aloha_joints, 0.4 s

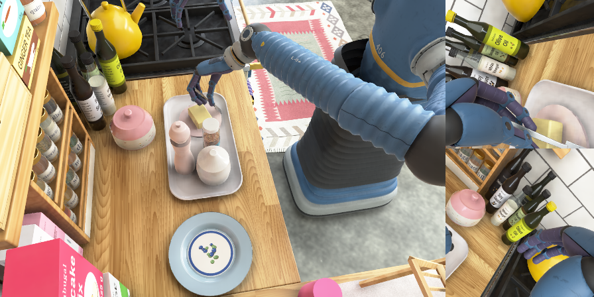R joints 110 25 -69 101 -111 103 -111, 718 5 1157, 0 0 -100, 100 0 0, 116, tips 15 -27 139, 23 111 142, 6 111 142, -11 111 137. L joints -47 138 64 118 64 -63 58, 735 147 988, 21 23 -95, -92 38 -11, 10, tips 11 -25 144, 23 -54 142, 6 -46 140, -10 -56 137. Torso joints 234. Camera 800 808 1730, -9 -54 -83, -99 16 1
[-0.825, 2.411, 1.111, 2.059, 1.119, -1.094, 1.009, 0.09, 0.011, -0.025, 0.144, 0.023, -0.054, 0.142, 0.006, -0.046, 0.140, -0.010, -0.056, 0.137, 1.922, 0.439, -1.198, 1.769, -1.942, 1.805, -1.932, 1.00, 0.015, -0.027, 0.139, 0.023, 0.111, 0.142, 0.006, 0.111, 0.142, -0.011, 0.111, 0.137, 0.234]

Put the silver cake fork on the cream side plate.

[-0.831, 2.403, 1.119, 2.060, 1.115, -1.089, 1.061, 0.09, 0.011, -0.024, 0.144, 0.023, -0.054, 0.142, 0.006, -0.046, 0.140, -0.010, -0.056, 0.137, 1.922, 0.439, -1.198, 1.769, -1.942, 1.805, -1.932, 1.00, 0.015, -0.027, 0.139, 0.023, 0.111, 0.142, 0.006, 0.111, 0.142, -0.011, 0.111, 0.137, 0.234]
